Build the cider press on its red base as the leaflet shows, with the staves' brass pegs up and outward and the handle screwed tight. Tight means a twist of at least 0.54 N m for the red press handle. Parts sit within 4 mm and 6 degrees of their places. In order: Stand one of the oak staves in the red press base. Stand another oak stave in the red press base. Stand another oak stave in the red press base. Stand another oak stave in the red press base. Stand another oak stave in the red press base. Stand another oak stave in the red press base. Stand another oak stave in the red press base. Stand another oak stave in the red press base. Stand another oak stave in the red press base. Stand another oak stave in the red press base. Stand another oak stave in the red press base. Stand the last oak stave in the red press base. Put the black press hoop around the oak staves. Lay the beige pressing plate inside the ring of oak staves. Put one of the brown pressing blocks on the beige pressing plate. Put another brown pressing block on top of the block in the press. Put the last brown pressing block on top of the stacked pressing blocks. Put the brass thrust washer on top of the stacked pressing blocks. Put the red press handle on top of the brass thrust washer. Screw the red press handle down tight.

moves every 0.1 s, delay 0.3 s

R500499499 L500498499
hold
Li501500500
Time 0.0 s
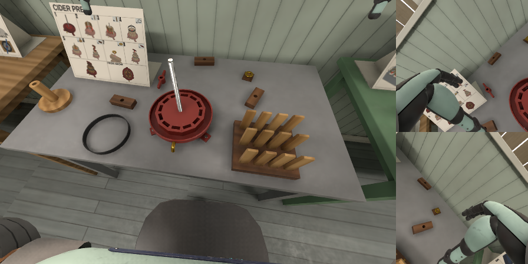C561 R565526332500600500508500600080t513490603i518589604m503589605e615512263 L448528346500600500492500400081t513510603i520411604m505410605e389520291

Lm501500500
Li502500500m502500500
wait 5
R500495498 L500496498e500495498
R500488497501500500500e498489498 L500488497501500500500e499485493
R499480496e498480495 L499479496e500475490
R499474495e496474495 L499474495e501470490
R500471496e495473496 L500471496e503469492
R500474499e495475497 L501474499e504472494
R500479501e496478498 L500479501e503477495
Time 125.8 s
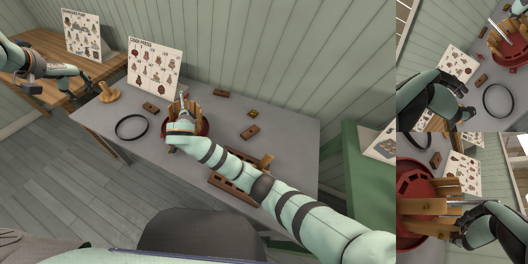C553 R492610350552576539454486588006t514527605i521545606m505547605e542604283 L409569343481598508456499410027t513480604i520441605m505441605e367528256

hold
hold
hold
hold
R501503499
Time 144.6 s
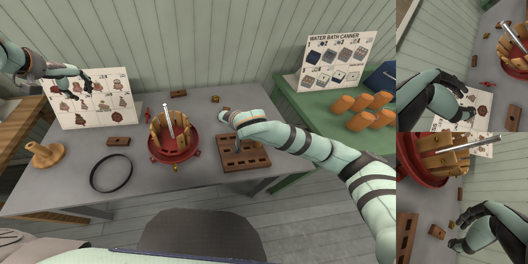C553 R538609348545581537438498579027t512520605i520559605m506560605e599585285 L409569343481598509456499410027t513480604i520441605m505441605e366528257

R550514525499527499500e498501501
R540512522499522499500
R529509517500517499500
R516505508500509499500
hold
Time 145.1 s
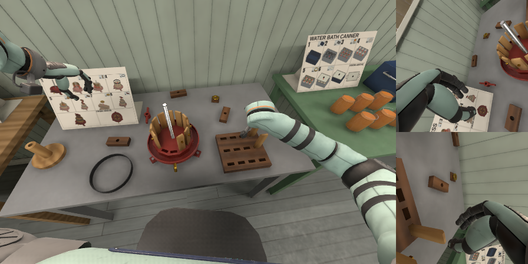C553 R564617359558581511482500598027t512520605i520559605m506560605e599587283 L409569343481598509456499410027t513480604i520441605m505441605e366528256

R501500499
hold
R500501499
R500507499
R500514499t501502500i500498500m500497500
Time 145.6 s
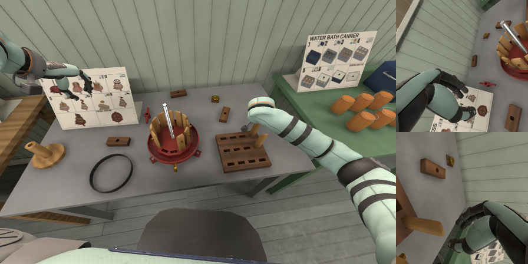C553 R566618360559581508486500599027t512520605i520559605m506560605e598587284 L409569343481598509456499410027t513480604i520441605m505441605e366528256

R500517498499500501500t501505499m500498500
R501517498t500502500m500498500
R501515499
R501513499t500499500
R501507499
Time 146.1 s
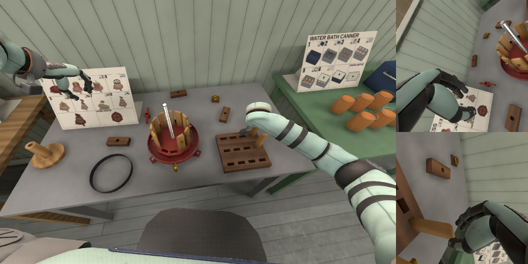C553 R566625360558581507486501599022t513523604i520557605m506558605e598590282 L409569343481598509456499410027t513480604i520441605m505441605e366528256

hold
hold
Rt500503500i500498500m500497500
Rt500505500i500495500m500495500
Rm500495500
Rt500504500i500495500m500495500
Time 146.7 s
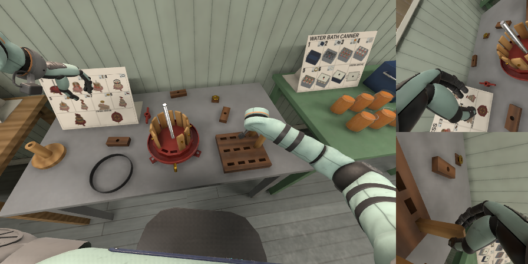C553 R566629360558581507486501599021t513523604i520556605m506556605e597591282 L409569343481598509456499410027t513480604i520441605m505441605e366528256

Rt500504500i500495500m500495500
Rt500504500i500495500m500495500
Rt500502500i500495500m500495500
Rt500503499i500499499m500498499
Rt501510496i499497498m499497497
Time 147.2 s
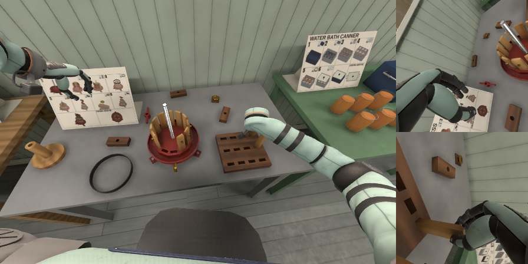C553 R566629360558581507486501599009t513527605i520550606m506549606e597591282 L409569343481598509456499410027t513480604i520441605m505441605e366528256

Rt502517494i499495497m499494496
Rt502517494i498493498
Rt501515495
Rt501514495i498492497m500493497
hold
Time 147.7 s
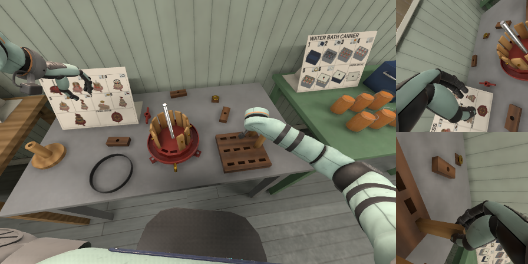C553 R566629360558581507486501599007t513529604i520550605m505549605e597591282 L409569343481598508456499410027t513480604i520441605m505441605e366528256

Ri499492497
R500498499
R500494498501500500500
R501489498
R501483499e502493504
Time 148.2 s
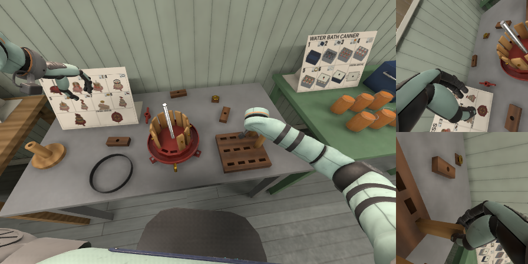C553 R566629360558581507486501599007t513530604i520549605m506549605e597591282 L409569343481598508456499410027t513480604i520441605m505441605e366528256

R500478499e503492505
R499477497500496500500e506491502
R495480494499490500500
R484484487498485500500
R473490481497481500500
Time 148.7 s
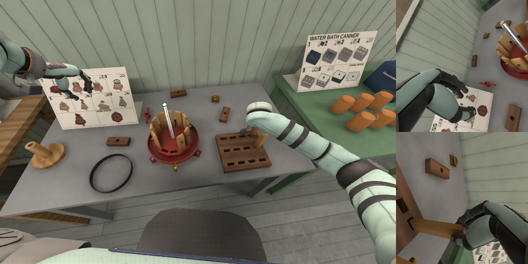C553 R566620360558581509484500599007t513530604i520549605m506549605e599587283 L409569343481598508456499410027t513480604i520441605m505441605e366528256

R466493477497477500500
R460495473497474500500
R458496472496472499500
R458496472496472499500
R458496472496472499500
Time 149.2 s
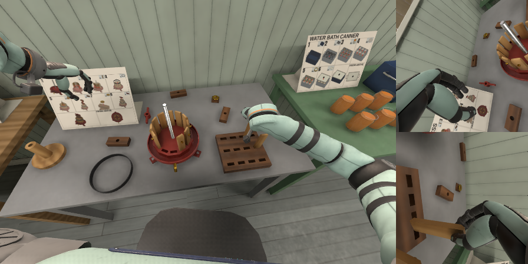C553 R550615351551582527448504585007t513530604i520549605m506549605e603585281 L409569343481598508456499410027t513480604i520441605m505441605e366528257

R457496472496471498500
R457497472496471498500
R457496472497471498500
R458495472497471498500
R458494472497472498500
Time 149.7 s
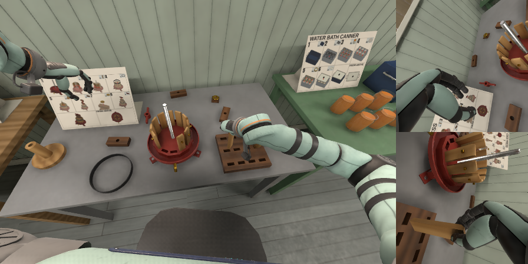C553 R526614337535582545412512546007t513530604i520549605m506549605e600584285 L409569343481598508456499410027t513480604i520441605m505441605e366528257

R457495472498472498500
R457496472498471497500
R457495472498471497500
R457495472499471497500
R458495474500471497500
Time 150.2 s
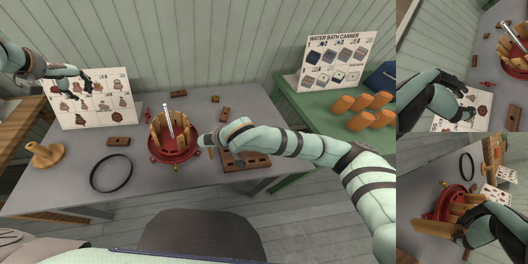C553 R501612322512583555402518494007t513530604i520549605m506549605e590581294 L409569343481598508456499410027t513480604i520441605m505441605e366528257

R458495477500472497500
R459493485500474497500
R461491496500476498500
R463490509501476498500e463489510
R465488520501475498500e462489508
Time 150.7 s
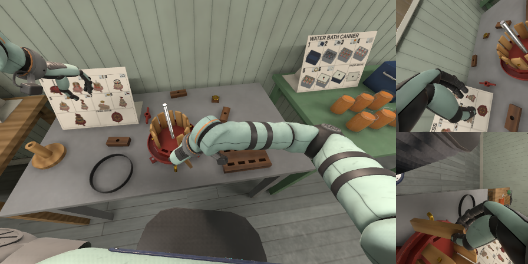C553 R475609311487583554422525443007t513530604i520549605m506549605e571576303 L409569343481598508456499410027t513480604i520441605m505441605e367528257

R468487526501475498500e461487505
R472489527502477498500
R481499520503482499500
R491508512502487500500
R498511505501493500500
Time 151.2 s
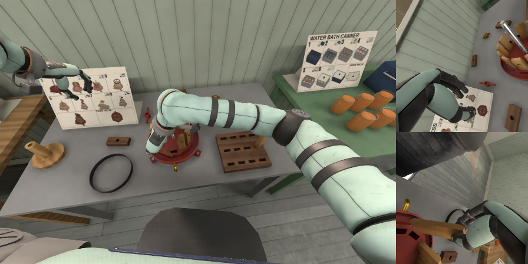C553 R457605322468583545456529415007t513530604i520549605m506549605e551568307 L409569343481598508456499410027t513480604i520441605m505441605e367528256

R500510501501498500500
R502506500
hold
R501499498t500514495m499493497
hold
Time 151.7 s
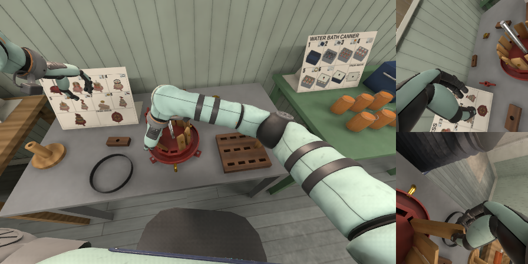C553 R455610325464583543464530412007t513530604i520549605m506549605e545571306 L409569343481598509456499410027t513480604i520441605m505441605e367528256

hold
R501501500500498498500
R500504500499497496500
R500504499499498497500
R500503499
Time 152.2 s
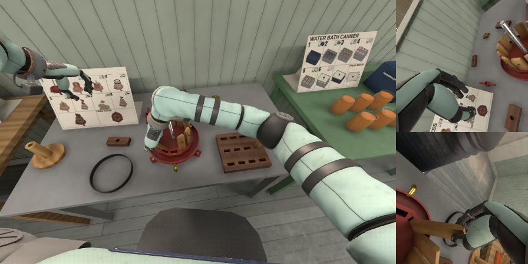C553 R455611325465584542466531411007t513530604i520549605m506549605e545571306 L409569343481598509456499410027t513480604i520441605m505441605e367528256

R499501497
R498500496
R498498497498500502500
R501497500495500505500
R507497506492499508500
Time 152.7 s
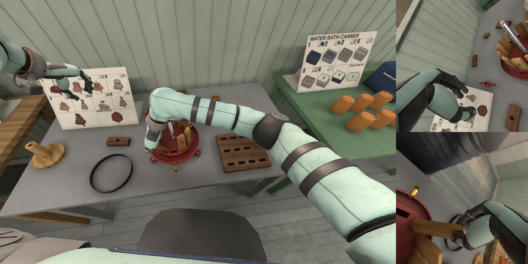C553 R454613324466585541468530410007t513530604i520549605m506549605e543571305 L409569343481598509456499410027t513480604i520441605m505441605e367528256

R512497511489499510500
R514498513488499511500
R514500513489499510500
R511501509492500507500
R507501504496500504500
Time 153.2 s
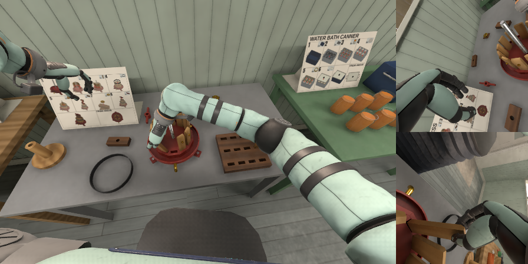C553 R457612328453584527466511407007t512530604i520549605m506549605e547576304 L409569343481598509456499410027t513480604i520441605m505441605e367528256

R504501502
R503502501
hold
hold
hold
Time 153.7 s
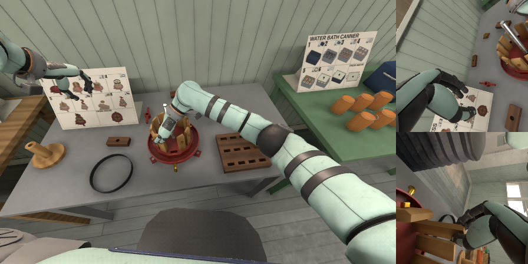C553 R460614331447582520466501406007t512530604i520549605m506549605e548578303 L409569343481598509456499410027t513480604i520441605m505441605e367528256

R501503499
R501507499
R501507499
R501506499
R501506499
R501504499t501510497i499494498m499494498
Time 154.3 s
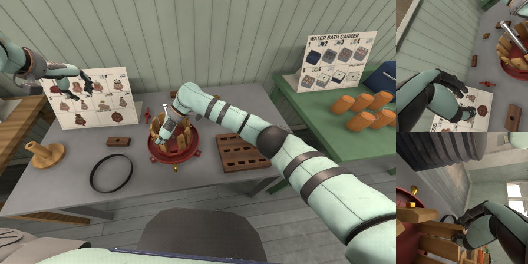C553 R460616331447583520466501406007t512530604i520549605m506549605e547580302 L409569343481598509456499410027t513480604i520441605m505441605e367528256

R501501499t500504499i500498499m500498499
Rt500499500i500501500m500501500
Rt500499500i500502500m500502500
Rt500499500i500502500m500502500
Rt500498500i500502500m500503500
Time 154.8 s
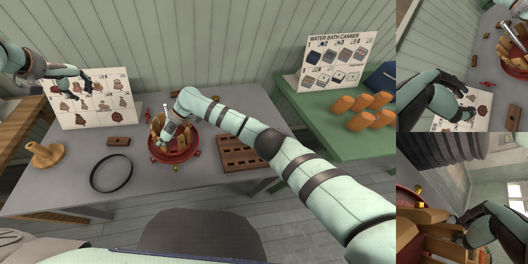C553 R460619332447583520466501406010t512528604i520551605m505550605e547581302 L409569343481598509456499410027t513480604i520441605m505441605e367528256

Rt500494500i500505500m500506500
Rt500493500i500507500m500507500
hold
Rm500503500
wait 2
R501497499t501499500
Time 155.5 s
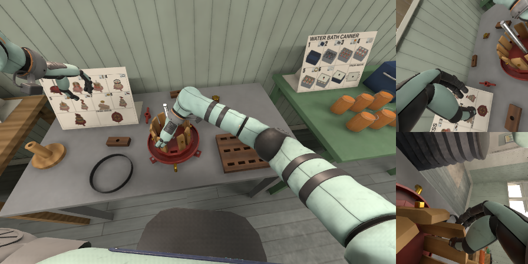C553 R460619332447583520466501406025t512520604i520559605m505559605e547581302 L409569343481598508456499410027t513480604i520441605m505441605e367528256

R501487498
R502476498500501500500
R502473499500505500500
R503473499500510501500
R509475499500514501500
R515478499500517501500i500501500m500501500
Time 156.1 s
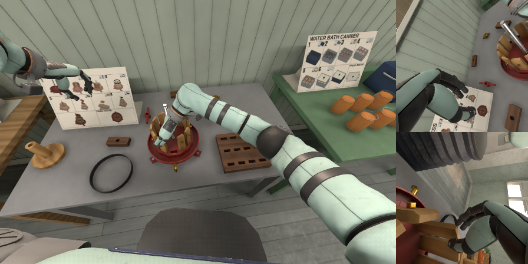C553 R461611331448583522463501407026t513520604i520559605m505559605e549578303 L409569343481598509456499410027t513480604i520441605m505441605e367528256

R522485500501519502500
R529493501501521502500
R536500502501524501500
R540505502501527501500
R542507502501528502500
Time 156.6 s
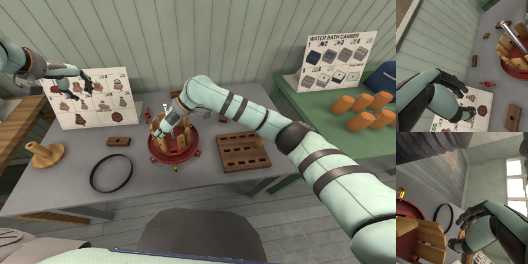C553 R470602332457581539434501425027t513520604i520560605m505560605e567578303 L409569343481598509456499410027t513480604i520441605m505441605e367528256

R543507502501529502500
R543506502502529501500
R542505503502529500500
R542506503502530500500
R542507504502530500500e516520474
